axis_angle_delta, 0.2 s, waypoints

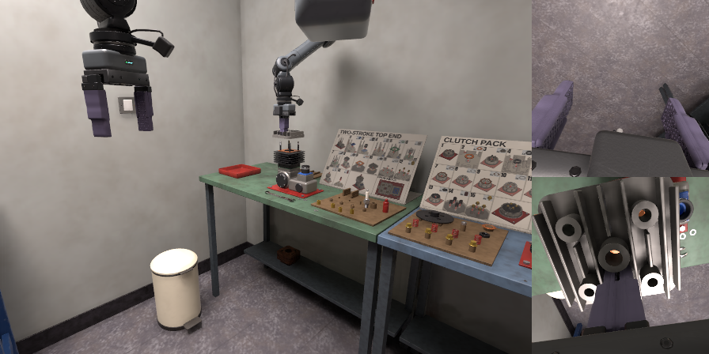R 234 -387 270, 1 0 -100, -86 51 -1, 3. L 325 458 361, 0 0 -100, 0 -100 0, 94. Base. Camera -71 882 403, 29 -92 -25, -96 -29 -1

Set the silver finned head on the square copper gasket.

right position: -0.7 0.8 -0.4; rotation: 0.09 0.47 0.88 1.0; gripper: 0.0
left position: 0.0 0.0 0.0
base: 0.0 0.0 0.0
